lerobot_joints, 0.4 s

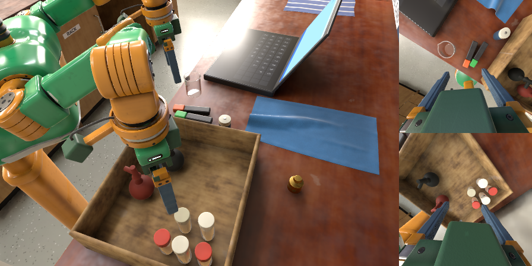R joints 109 -5 68 98 67 109 79, 261 -374 174, 0 0 -100, 0 -100 0, 80. L joints 111 -3 -85 61 103 -99 60, 389 -32 149, 7 -3 -100, -10 -99 2, 80. Torso joints 741. Camera 257 -608 549, 20 63 -75, 92 -38 -7
{"right_j1.pos": 109.0, "right_j2.pos": -4.6, "right_j3.pos": 67.9, "right_j4.pos": 98.3, "right_j5.pos": 66.6, "right_j6.pos": 109.2, "right_j7.pos": 78.5, "right_grip.pos": 100, "left_j1.pos": 110.5, "left_j2.pos": -3.2, "left_j3.pos": -85.3, "left_j4.pos": 61.0, "left_j5.pos": 103.2, "left_j6.pos": -99.2, "left_j7.pos": 60.4, "left_grip.pos": 100, "t1.pos": 741.0}

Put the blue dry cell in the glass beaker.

{"right_j1.pos": 109.0, "right_j2.pos": -4.6, "right_j3.pos": 67.9, "right_j4.pos": 98.3, "right_j5.pos": 66.6, "right_j6.pos": 109.2, "right_j7.pos": 78.5, "right_grip.pos": 100, "left_j1.pos": 108.5, "left_j2.pos": -5.8, "left_j3.pos": -85.2, "left_j4.pos": 63.6, "left_j5.pos": 95.4, "left_j6.pos": -88.7, "left_j7.pos": 53.0, "left_grip.pos": 95, "t1.pos": 741.0}
